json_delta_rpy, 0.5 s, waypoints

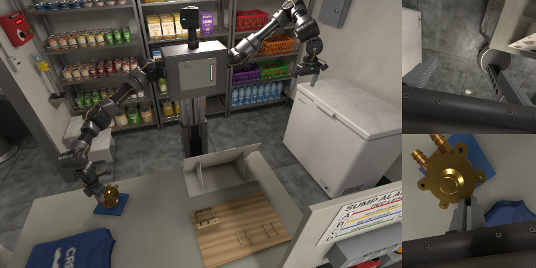R 504 -619 121, 0 0 -100, 72 69 0, 9. L 372 518 482, 0 0 -100, 0 -100 0, 110. Base. Camera 1243 -274 1023, -75 19 -63, 27 96 -4

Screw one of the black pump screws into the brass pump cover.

{"right": {"position": {"x": 0.1, "y": 0.0, "z": -2.2}, "rotation": {"roll": -0.1, "pitch": 0.0, "yaw": 4.2}, "grip": 0.15}, "left": {"position": {"x": -0.2, "y": -0.2, "z": 0.1}}}
